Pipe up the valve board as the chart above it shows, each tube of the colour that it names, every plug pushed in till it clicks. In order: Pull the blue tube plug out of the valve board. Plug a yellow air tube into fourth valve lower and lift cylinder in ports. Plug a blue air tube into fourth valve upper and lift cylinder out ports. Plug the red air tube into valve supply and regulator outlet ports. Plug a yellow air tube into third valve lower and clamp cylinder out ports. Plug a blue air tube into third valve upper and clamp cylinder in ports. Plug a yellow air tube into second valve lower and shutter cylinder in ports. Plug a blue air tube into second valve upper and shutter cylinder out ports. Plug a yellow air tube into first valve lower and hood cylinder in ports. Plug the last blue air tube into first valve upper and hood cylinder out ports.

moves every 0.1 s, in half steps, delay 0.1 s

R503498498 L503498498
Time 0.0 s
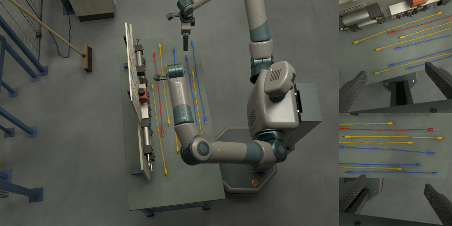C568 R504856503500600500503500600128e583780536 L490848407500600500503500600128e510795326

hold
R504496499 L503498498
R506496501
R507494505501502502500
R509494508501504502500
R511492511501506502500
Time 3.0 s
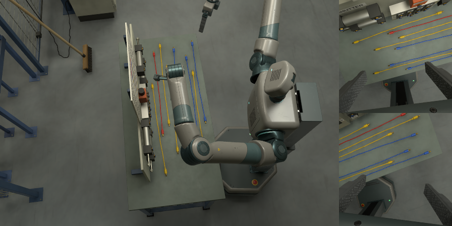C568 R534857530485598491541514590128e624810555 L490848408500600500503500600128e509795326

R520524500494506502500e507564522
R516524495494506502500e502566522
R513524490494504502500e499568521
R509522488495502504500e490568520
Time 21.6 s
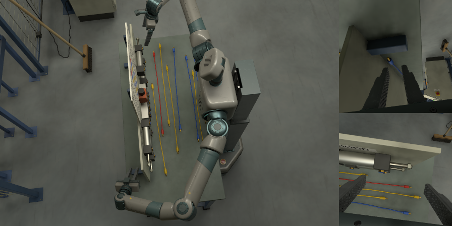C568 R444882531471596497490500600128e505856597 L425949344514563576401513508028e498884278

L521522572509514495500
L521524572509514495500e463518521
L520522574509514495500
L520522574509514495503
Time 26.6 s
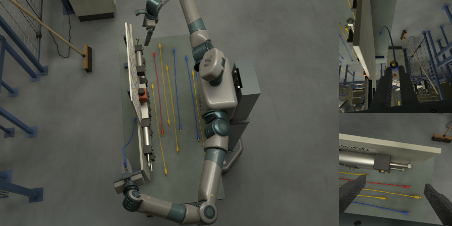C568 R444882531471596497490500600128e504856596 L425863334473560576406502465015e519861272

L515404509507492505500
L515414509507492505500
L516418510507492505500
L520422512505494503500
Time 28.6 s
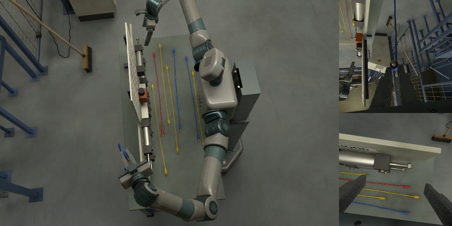C568 R444882531471596497490500600128e504856596 L432819333457552574414500449015e518847276

L514478456501474502500
L516480452501470502500
L518478445501466502500
L522476431502460503500
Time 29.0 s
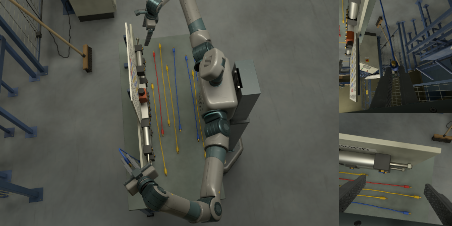C568 R444882531471596497490500600128e504856596 L434815325446551567422500437015e523848275

L525474422502456503500e548510490
L527478418502454503500
L525482419502454503500
L521488433502458503500
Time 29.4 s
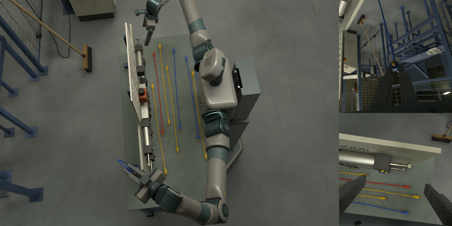C568 R444882531471596497490500600128e504856596 L438812313431549553439499421015e531849273

L518492448501466502500
L515496460501472502500
L513498464501474502500
L514496466501476502500
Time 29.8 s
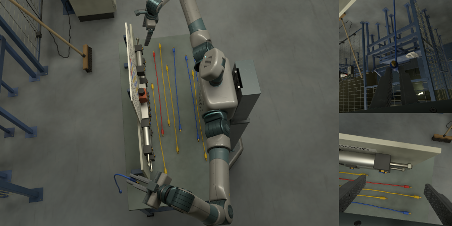C568 R444882531471596497490500600128e504856596 L441811302420548536459500409015e536852272

L514496466501476502500
L512498470501480502500
L511498476501482502500
L509498485
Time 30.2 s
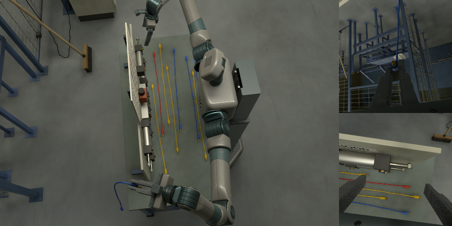C568 R444882531471596497490500600128e504856596 L442810297416547526470500404015e537854271

hold
hold
hold
hold
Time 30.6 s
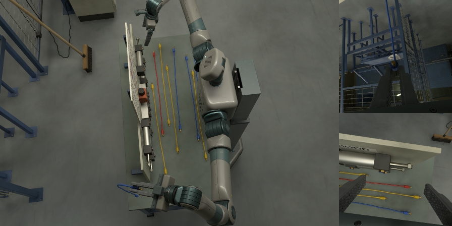C568 R444882531471596497490500600128e504856596 L443810295415547522475501403015e538854271

hold
hold
hold
L502498503
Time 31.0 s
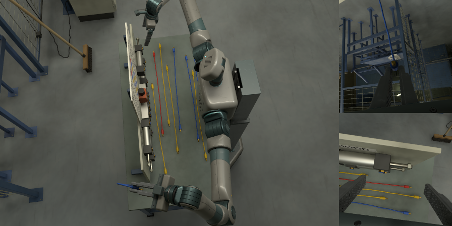C568 R444882531471596497490500600128e504856596 L443810295415547522475501403015e538854271

hold
hold
hold
hold
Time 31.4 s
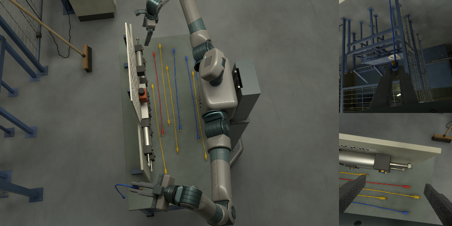C568 R444882531471596497490500600128e504856596 L443810295415547522475501403015e538854271

hold
B496499500
B487498500
B476497500
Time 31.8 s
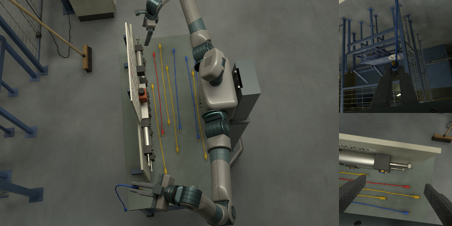C568 R444882531471596497490500600128e505856597 L443811295415547522475501403015e539854271

B467496501
B458494501
B450493501
B443492501
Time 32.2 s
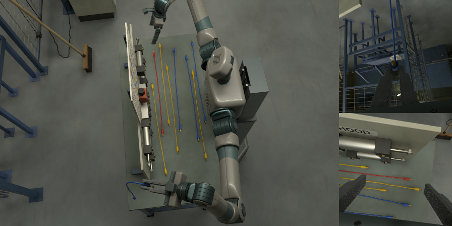C568 R458881534471596497490500600128e518856600 L457810298414547522475501403015e552854274

B439492501
B435491501
B433491501
B432491501
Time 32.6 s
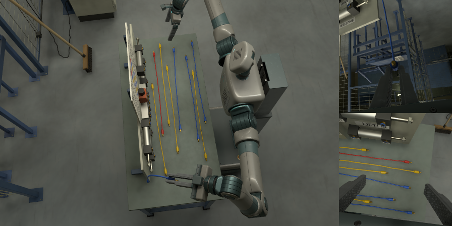C568 R483882540471596497490500599128e543856605 L483810304414547522475501403015e578854280

B433491501
B435491501
B440491501
B445492501
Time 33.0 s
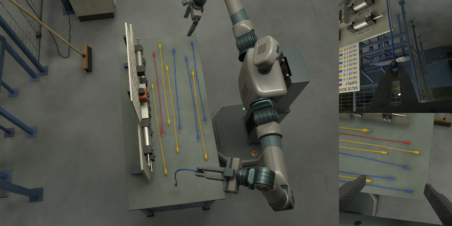C568 R511881546471596497489500599128e571856612 L512810310414547522476501403015e607854287

B452493501
B460495501
B469496501
B478497500
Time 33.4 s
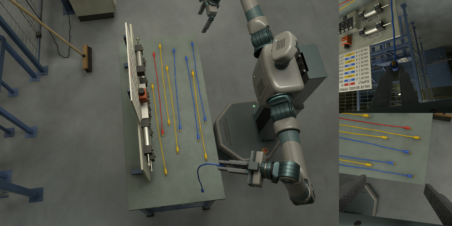C568 R532881551471596497489500599128e591856617 L534810316414547521476500403015e628854292

B488498500
hold
hold
hold
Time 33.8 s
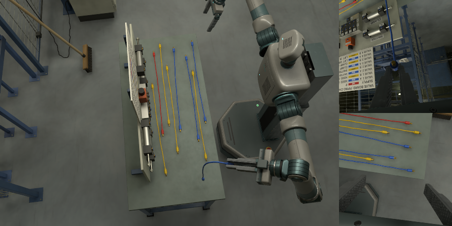C568 R538881552471596497489500599128e597856619 L540810317414547521476501403015e635854294

hold
hold
hold
hold
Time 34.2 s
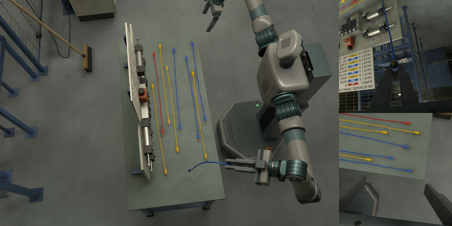C568 R538881552471596497489500599128e597856619 L539810317414547521476501403015e635854294

hold
hold
hold
hold
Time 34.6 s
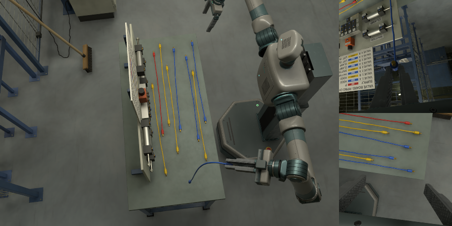C568 R537882552471596497489500599128e597856619 L539811317414547521476501403015e635854294

hold
hold
hold
hold
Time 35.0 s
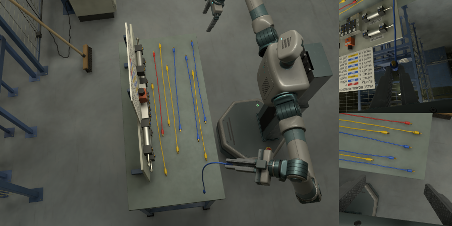C568 R538882552471596497489500599128e597856619 L539810317414547521476501403015e635854294

hold
hold
hold
hold
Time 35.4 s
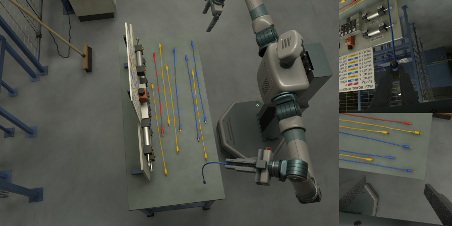C568 R538882552471596497489500599128e597856619 L539810317414547521476501403015e635854294

hold
hold
hold
hold
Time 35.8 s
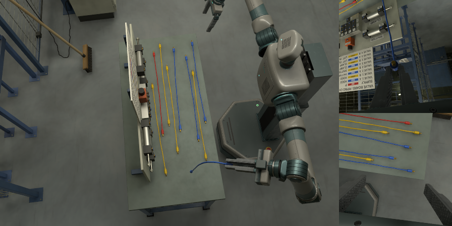C568 R538882552471596497489500599128e597856619 L539810317414547521476501403015e635854294

hold
hold
hold
hold
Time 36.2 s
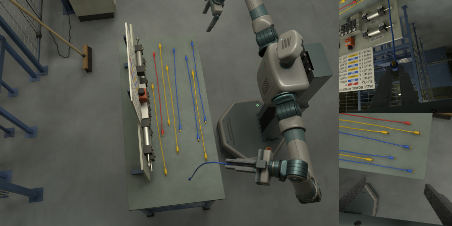C568 R538882552471596497489500599128e597856619 L539810317414547521476501403015e635854294

hold
hold
hold
hold
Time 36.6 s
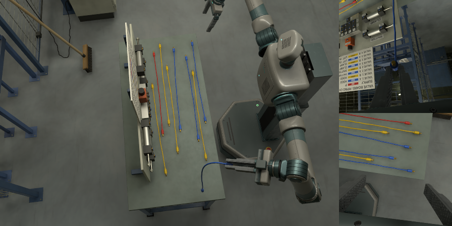C568 R538882552471596497489500599128e597856619 L539810317414547521476501403015e635854294

hold
hold
hold
hold
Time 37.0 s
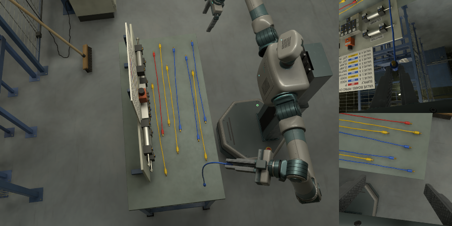C568 R538882552471596497489500599128e597856619 L539810317414547521476501403015e635854294

hold
hold
hold
hold
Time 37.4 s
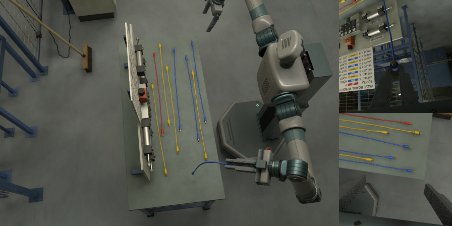C568 R538882552471596497489500599128e597856619 L539810317414547521476501403015e635854294

hold
hold
hold
hold
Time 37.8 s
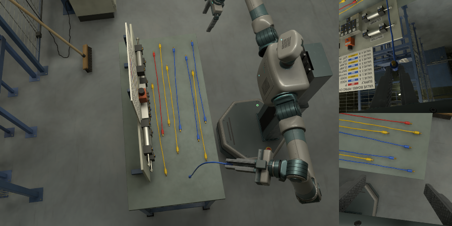C568 R538882552471596497489500599128e597856619 L539810317414547521476501403015e635854294

hold
hold
hold
hold
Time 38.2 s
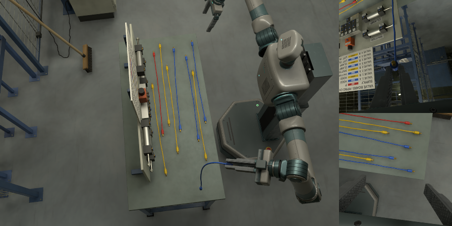C568 R538882552471596497489500599128e597856619 L539810317414547521476501403015e635854294

hold
hold
hold
hold
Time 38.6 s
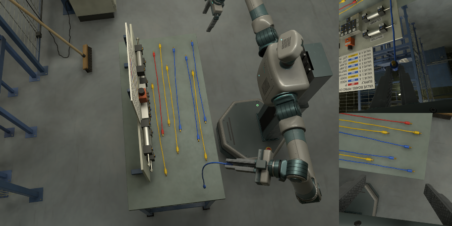C568 R538882552471596497489500599128e597856619 L539810317414547521476501403015e635854294

hold
hold
hold
hold
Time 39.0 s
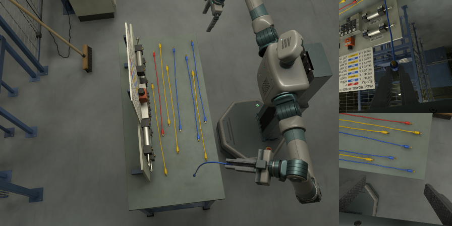C568 R538882552471596497489500599128e597856619 L539810317414547521476501403015e635854294

hold
hold
hold
hold
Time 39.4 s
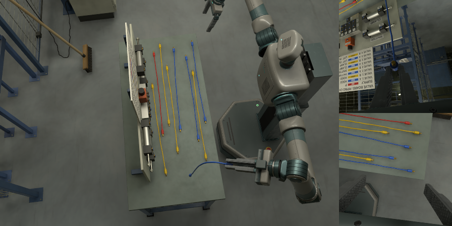C568 R538882552471596497489500599128e597856619 L539810317414547521476501403015e635854294

hold
hold
hold
hold
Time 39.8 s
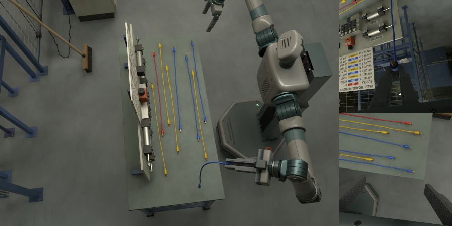C568 R538882552471596497489500599128e597856619 L539810317414547521476501403015e635854294

hold
hold
hold
hold
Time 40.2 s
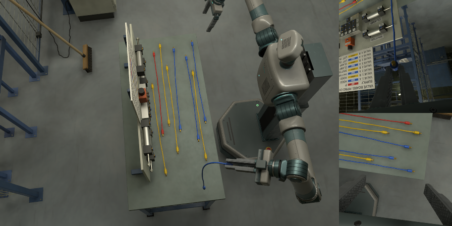C568 R538882552471596497489500599128e597856619 L539810317414547521476501403015e635854294

hold
hold
hold
hold
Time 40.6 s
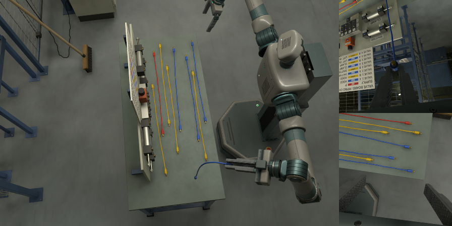C568 R538882552471596497489500599128e597856619 L539810317414547521476501403015e635854294

hold
hold
hold
hold
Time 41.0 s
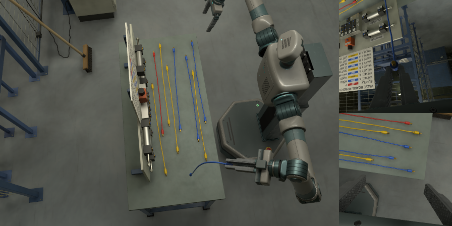C568 R538882552471596497489500599128e597856619 L539810317414547521476501403015e635854294

hold
hold
hold
hold
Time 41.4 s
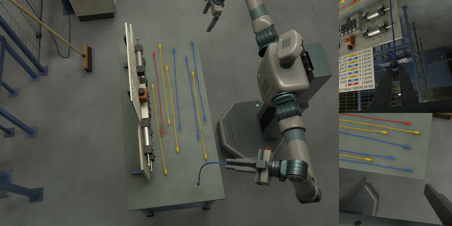C568 R538882552471596497489500599128e597856619 L539810317414547521476501403015e635854294

hold
hold
hold
hold
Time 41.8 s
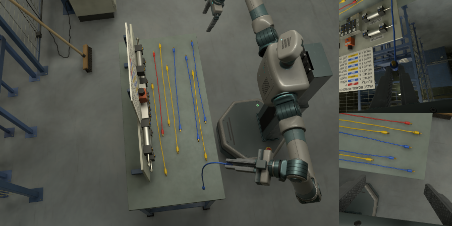C568 R538882552471596497489500599128e597856619 L539810317414547521476501403015e635854294

hold
hold
hold
hold
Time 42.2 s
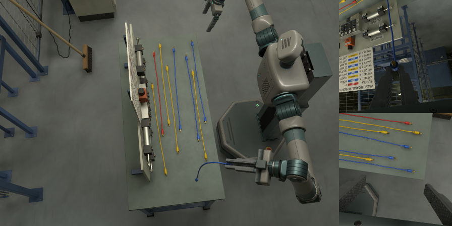C568 R538882552471596497489500599128e597856619 L539810317414547521476501403015e635854294

hold
hold
hold
hold
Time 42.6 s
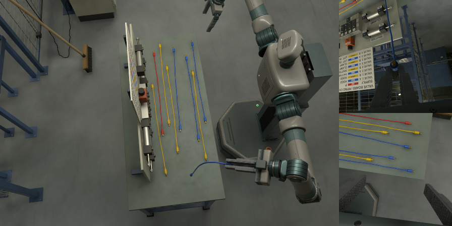C568 R538882552471596497489500599128e597856619 L539810317414547521476501403015e635854294

hold
hold
hold
hold
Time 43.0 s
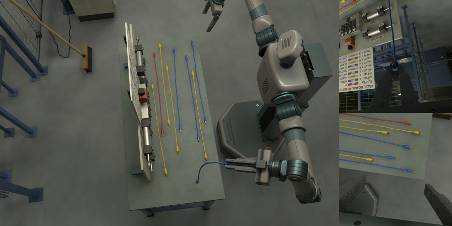C568 R538882552471596497489500599128e597856619 L539810317414547521476501403015e635854294

hold
hold
R483514511499514498487 L496500518500508500500
R465528520498530494475 L492500535499516498500
